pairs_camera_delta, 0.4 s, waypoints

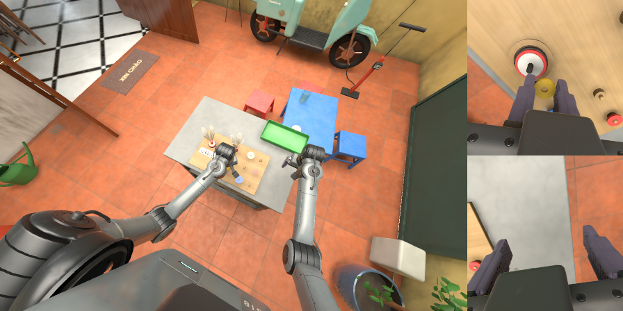R 307 70 799, 0 36 93, 90 42 -16, 94. L -33 62 843, 0 36 93, 95 -29 12, 27. Camera 869, 0 -36 -93

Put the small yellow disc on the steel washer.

R: position x=+0 y=+0 z=+0 | L: position x=-26 y=-4 z=+5 rotation rx=+0.0 ry=-0.2 rz=+0.0 grip=-5
